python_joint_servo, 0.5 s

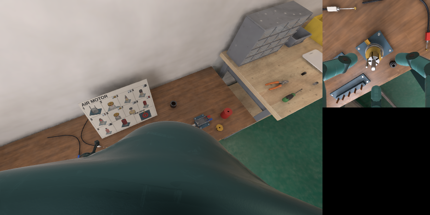R joints -95 -3 105 -24 -71 -141, 91 341 158, 0 0 -100, -54 -84 0, 69, tips 0 -43 152, 37 22 152, -37 21 152. Torso joints 835. Base. Camera 91 9 948, 44 6 -90, 14 -99 0
arm.servo_j([-1.662, -0.045, 1.832, -0.426, -1.234, -2.458])
arm.gripper.move(0.069)
arm.move_thumb(0.000, -0.043, 0.152)
arm.move_index(0.037, 0.022, 0.152)
arm.move_middle(-0.037, 0.021, 0.152)
torso.move(0.835)
base.move(0.000, 0.000, 0.000)

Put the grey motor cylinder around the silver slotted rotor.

arm.servo_j([-1.515, -0.075, 1.911, -0.517, -1.371, -2.298])
arm.gripper.move(0.071)
arm.move_index(0.038, 0.022, 0.152)
arm.move_middle(-0.038, 0.022, 0.152)
